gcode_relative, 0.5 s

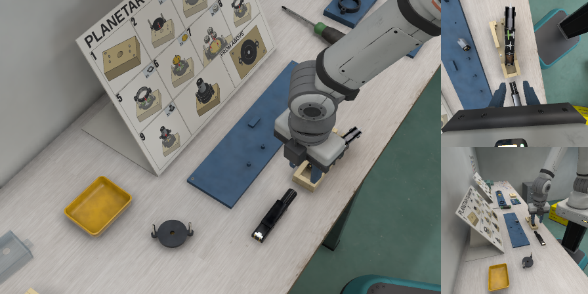R 444 -73 76, -9 -8 -99, -82 58 2, 36. Base. Camera 529 542 955, 6 -58 -81, -99 -15 3

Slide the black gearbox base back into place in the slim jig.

G91 G1 X-37.2 Y-60.8 Z-15.3 A-2.7 B2.3 C-5.0 S36.5
